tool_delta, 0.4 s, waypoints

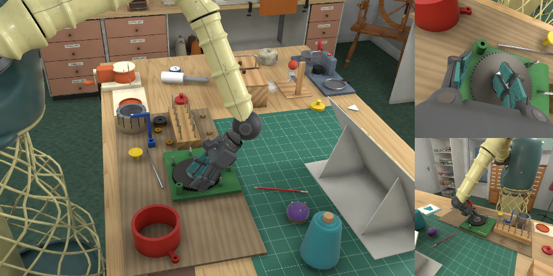R -28 853 975, -63 77 -12, -21 -1 98, 60. Base. Camera 919, 0 58 81, 100 0 0

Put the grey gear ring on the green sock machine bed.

R499501501500500500491 B500500500
